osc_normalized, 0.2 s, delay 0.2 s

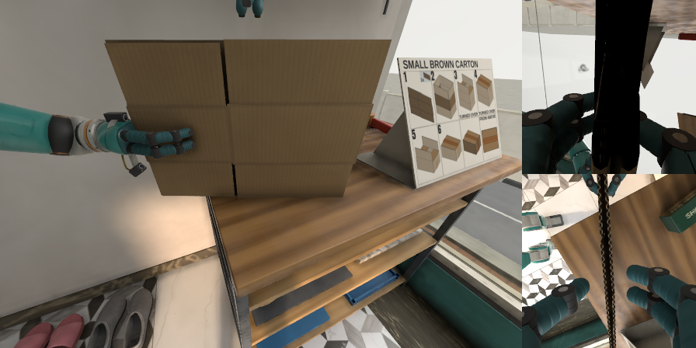R 515 -4 328, 0 3 -100, 100 -6 0, 34, tips 0 -27 146, 12 24 147, -12 24 147. L 522 115 140, -6 -100 0, 100 -6 0, 4, tips 0 9 145, 12 -12 146, -12 -12 146. Base. Head -3 32. Camera 198 -4 256, 85 -4 -53, -5 -100 0

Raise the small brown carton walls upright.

[0.000, 0.000, 0.000, 0.000, 0.000, 0.000, 0.60, 0.000, -0.003, 0.000, 0.000, -0.006, 0.000, 0.000, -0.006, 0.000, 0.000, 0.000, 0.000, 0.000, 0.000, 0.000, 1.00, 0.000, 0.000, 0.000, 0.000, 0.000, 0.000, 0.000, 0.000, 0.000, 0.000, 0.000, 0.000, 0.000, 0.000]
